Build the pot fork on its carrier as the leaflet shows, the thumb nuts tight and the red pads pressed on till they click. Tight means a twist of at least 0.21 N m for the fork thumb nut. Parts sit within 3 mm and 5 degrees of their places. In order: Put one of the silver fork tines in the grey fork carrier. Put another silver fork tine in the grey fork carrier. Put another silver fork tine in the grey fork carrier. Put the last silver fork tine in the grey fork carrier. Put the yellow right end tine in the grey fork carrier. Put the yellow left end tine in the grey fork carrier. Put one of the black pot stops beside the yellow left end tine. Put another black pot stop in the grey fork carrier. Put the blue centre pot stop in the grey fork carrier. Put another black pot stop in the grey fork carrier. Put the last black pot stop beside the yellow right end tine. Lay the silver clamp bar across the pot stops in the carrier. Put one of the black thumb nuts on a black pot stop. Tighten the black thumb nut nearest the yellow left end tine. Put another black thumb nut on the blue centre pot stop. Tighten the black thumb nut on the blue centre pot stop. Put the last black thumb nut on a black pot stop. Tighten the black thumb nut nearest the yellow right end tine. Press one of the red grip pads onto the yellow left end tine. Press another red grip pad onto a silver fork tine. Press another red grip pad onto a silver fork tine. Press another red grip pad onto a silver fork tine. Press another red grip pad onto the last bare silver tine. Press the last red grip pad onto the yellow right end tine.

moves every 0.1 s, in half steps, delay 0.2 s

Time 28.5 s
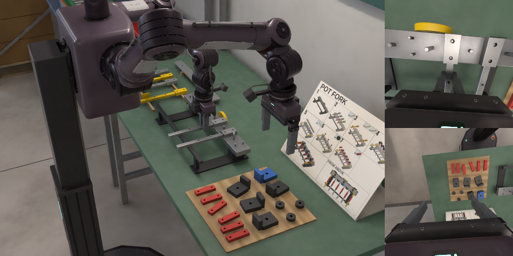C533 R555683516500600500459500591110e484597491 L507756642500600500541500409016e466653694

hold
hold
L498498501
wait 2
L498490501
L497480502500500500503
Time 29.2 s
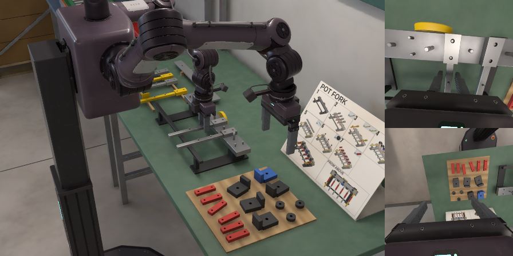C533 R555683516500600500459500591110e484597491 L507756642500600500541500409031e467653694

L493462510
L486452522
L477460546
L464476570
L457490588
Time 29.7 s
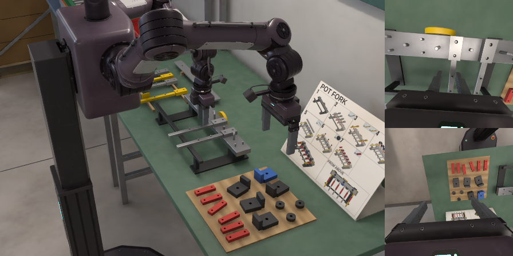C533 R555683516500600500459500591110e484597491 L505747648500600500541500409034e461648700

L453498596e425486549
L453500598e421488547
L454500597e416490541
L451500597e414494535
L451498597500500500500e414498528
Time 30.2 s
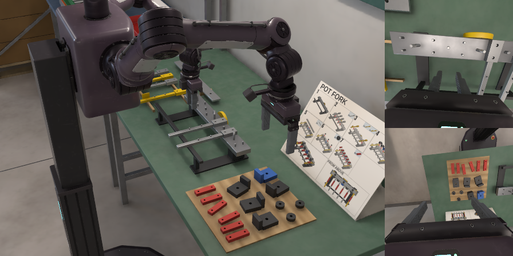C533 R554684516500600500459500591110e484597491 L491746676500600500541500409034e439644713

L453498598e422492519
L453500598
L454500597
L453502598
L454500597
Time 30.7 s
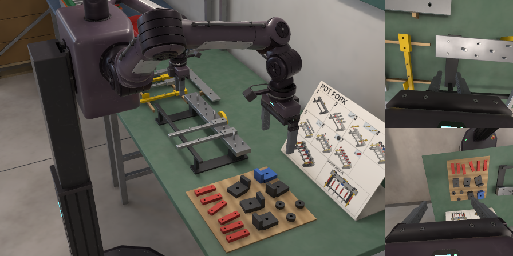C533 R554683516500600500459500591110e484597491 L479746703500600500541500409034e416643719

L454498597
L453498598
L451500597
L453500596
L453500596
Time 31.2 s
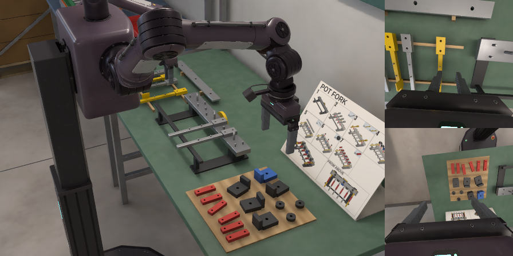C533 R554683516500600500459500591110e484597491 L467746728500600500541500409034e401645718

L456502593e494496499
L459506586500498500500e508498501
L469522567e518508504
L477540544
L486544522
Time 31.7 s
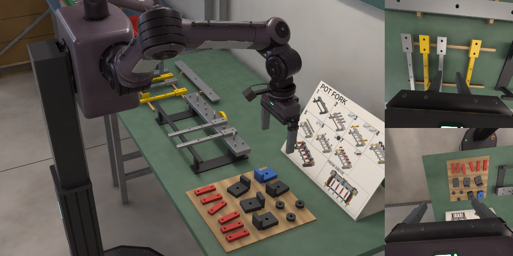C533 R554683516500600500459500591110e484597491 L456749752500600499542499409034e399646718

L495538506
L499522498
L499506496
L499500498
hold
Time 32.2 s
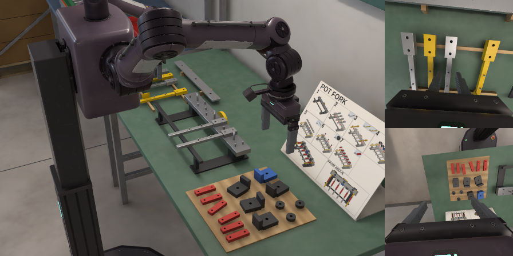C533 R554683516500600500459500591110e484597491 L455758755500600499542499409034e403648718

hold
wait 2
L498498497
L498498494
hold
hold
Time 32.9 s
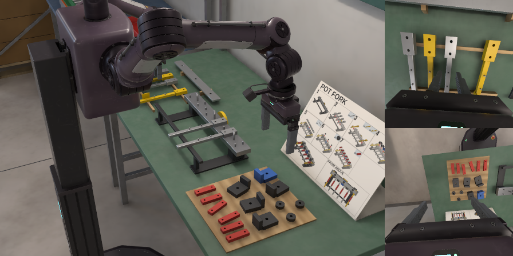C533 R554683516500600500459500591110e484597491 L454758755500600500542500409034e403648718

hold
L500502497
L499508498
L499524498
L499538498
L497544500
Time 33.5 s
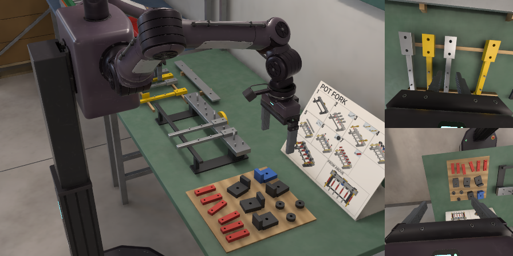C533 R554683516500600500459500591110e484597491 L455761755500600499542499409034e404649719

L497540500
L499528498
L499514498
hold
hold
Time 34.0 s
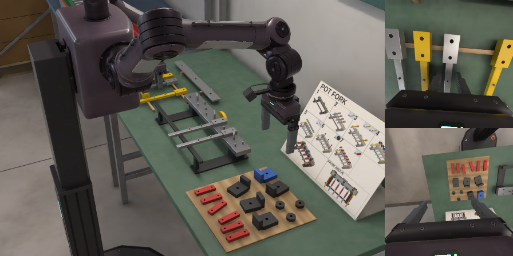C533 R554683516500600500459500591110e484597491 L455770755500600499542499409034e409653719

L499498498503500500467
hold
L499498498500500500500
hold
L499498498
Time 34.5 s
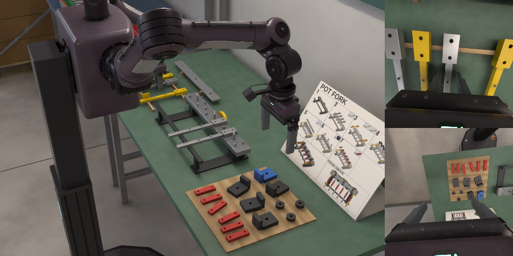C533 R554683516500600500459500591110e484597491 L455770755500600500542500409024e409653719

hold
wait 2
L501492494
L504482485
L514458465
L525434442
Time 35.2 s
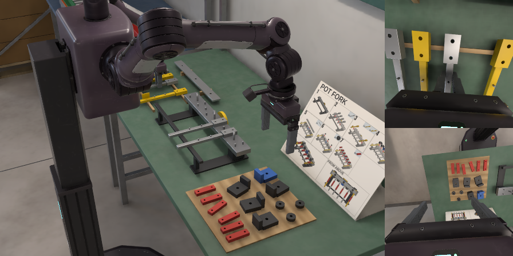C533 R554683516500600500459500591110e484597491 L456768753500600500542500409016e408652719

L536414420
L540406405
L542418401
L545440401
L545466401
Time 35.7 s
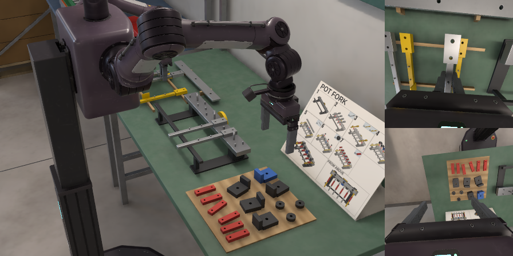C533 R554683516500600500459500591110e484597491 L465748732500600501542501409016e399647718

L545486401
L542496401
L543496400
L543496400499500498500
L543498400
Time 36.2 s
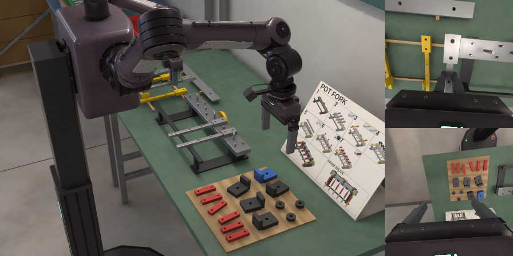C533 R554683516500600500459500591110e484597491 L479743702500600500542500409016e411646719

L543498402e585498491
L543498402
L543498402
L541498404
L537500414
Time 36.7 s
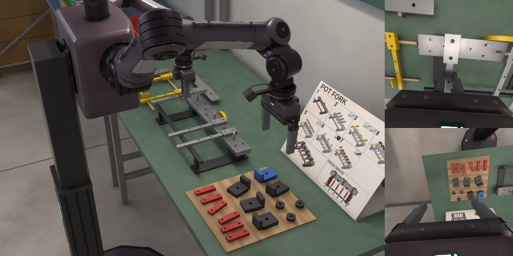C533 R555683516500600500459500591110e484597491 L491743678500600500542500409016e434647715

L531506426
L521520450
L508534474e532514482
L501534492
L499522498
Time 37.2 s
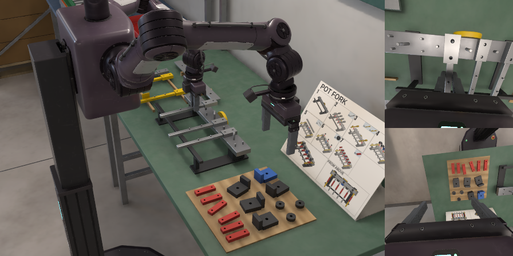C533 R555684516500600500459500591110e484598491 L499748660500600500542500409016e450651708

L498510501
hold
hold
hold
hold
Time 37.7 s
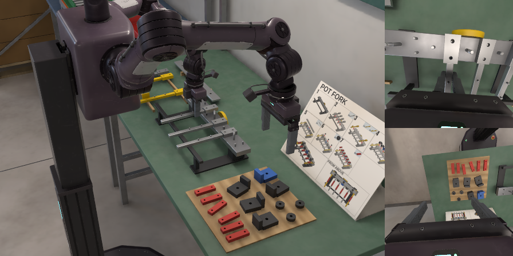C533 R555683516500600500459500591110e484598491 L499751660500600500542500409016e451652708

hold
hold
hold
L495500504
hold
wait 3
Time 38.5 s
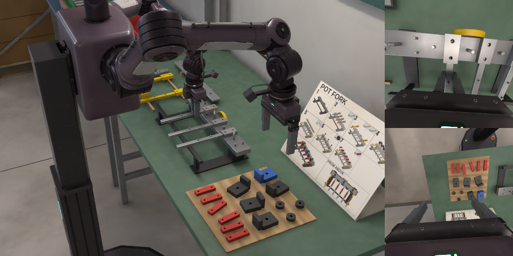C533 R555683516500600500459500591110e484598491 L499752660500600500542500409016e450653708

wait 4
L497500502
L497502502
L497510502
L497514502500502500500
L497516500
L498514501
L498508501
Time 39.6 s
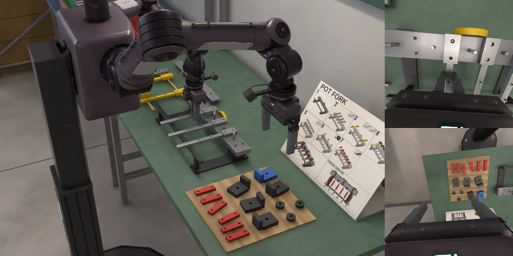C533 R555683516500600500459500591110e484598491 L498755661500600500541500409016e451654707

hold
hold
L496500501500500500515
hold
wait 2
L498500501
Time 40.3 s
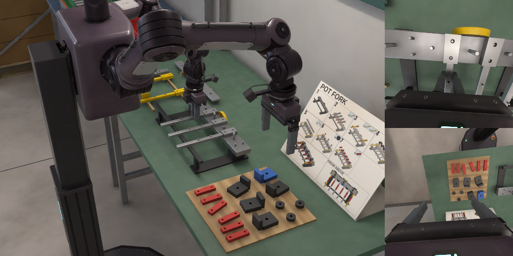C533 R555683516500600500459500591110e484598491 L499756661500600500541500409016e451655707

hold
hold
hold
L497490500
L497480502
L495466506
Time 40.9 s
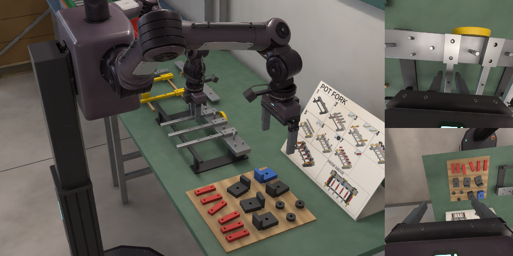C533 R555683516500600500459500591110e484598491 L499756661500600500541500409031e451655707

L491458514500500500503
L480466534
L472484557
L461494580
L454500593
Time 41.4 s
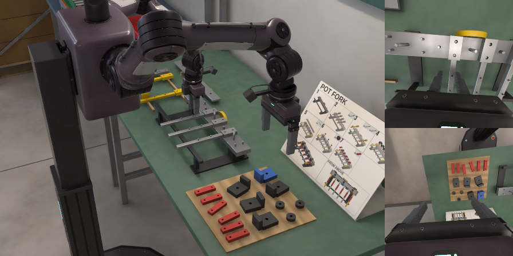C533 R555683516500600500459500591110e484598491 L496748666500600500541500409034e443650712

L451500597e418486527
L451500597
L453498596
L451500597502498499500
L453500598
